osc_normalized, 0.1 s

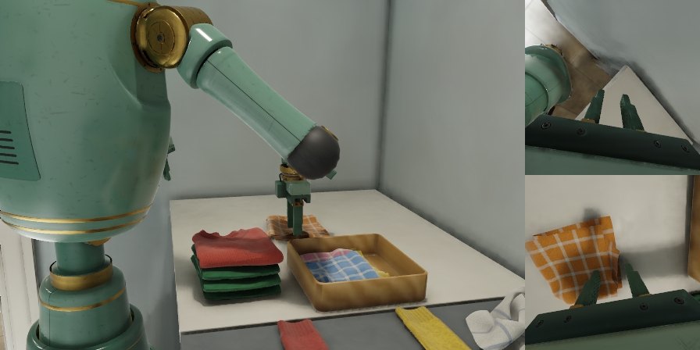R 342 -346 831, 1 -2 -100, -78 -63 1, 44. L 374 88 887, 30 0 -95, 91 -30 29, 30. Base. Camera -654 -786 1222, 86 46 -24, 47 -88 1

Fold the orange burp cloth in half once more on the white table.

[0.002, 0.000, -0.010, 0.000, 0.000, 0.000, 0.20, 0.000, 0.000, 0.000, 0.000, 0.000, 0.000, 0.46, 0.000, 0.000, 0.000]
